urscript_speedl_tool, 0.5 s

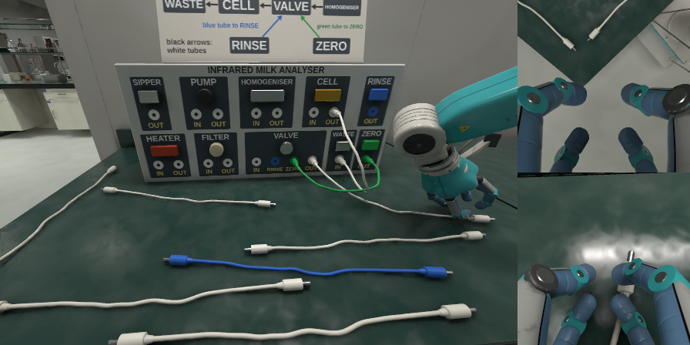R 413 244 356, 71 71 3, -47 50 -73, 22, tips 0 -18 123, 18 0 123, 0 18 123, -18 0 123. L -318 -66 137, 0 100 0, 100 0 8, 40, tips 0 27 123, 27 0 123, 0 -27 123, -27 0 123. Base. Head -5 26. Camera 271, 0 44 90, 100 0 0

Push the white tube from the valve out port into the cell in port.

speedl(in_tool([0.023, 0.007, -0.008, -0.10, 0.10, 0.14]), a=5) # right
rq_move(210) # right
set_thumb([0.000, 0.000, 0.000]) # right
set_index([0.000, 0.000, 0.000]) # right
set_middle([0.000, -0.001, 0.002]) # right
set_ring([0.000, 0.000, 0.000]) # right
speedl(in_tool([0.000, 0.000, 0.000, 0.00, 0.00, 0.00]), a=5) # left
rq_move(173) # left
set_thumb([0.000, 0.000, 0.000]) # left
set_index([0.000, 0.000, 0.000]) # left
set_middle([0.000, 0.000, 0.000]) # left
set_ring([0.000, 0.000, 0.000]) # left
set_base([0.000, 0.000, 0.000])
set_head([0.00, 0.00])
